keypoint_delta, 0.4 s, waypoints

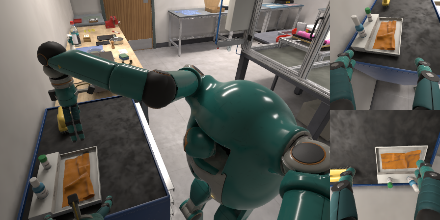R -301 428 508, 0 100 0, 34 0 -94, 126, tips 0 -75 145, 12 74 147, -12 74 147. L -224 514 252, -43 61 67, 88 11 46, 126, tips 0 75 145, 12 -74 146, -12 -74 147. Base. Camera 619, -1 60 80, 100 1 0

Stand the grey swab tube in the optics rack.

done
